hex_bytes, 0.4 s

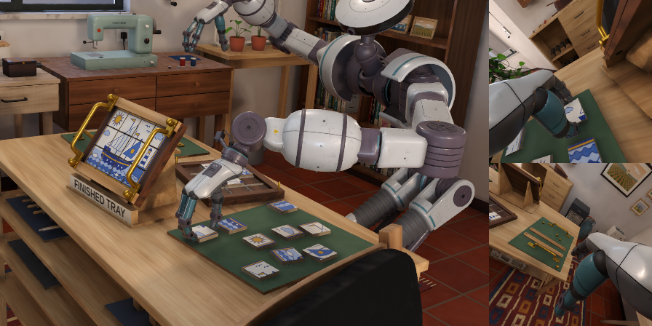R -103 399 2404, 0 100 0, -84 0 -55, 119, tips 21 -14 152, 30 130 154, 6 130 155. L -53 662 1442, 0 100 0, 71 0 70, 54, tips 21 -19 154, 30 -93 155, 6 -94 155. Base. Camera 693, 2 32 95, 100 -8 0

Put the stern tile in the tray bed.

8008008008008008000008008008008008008008008008008008017ED800800800AC28157F97F9800800800800800800800800800
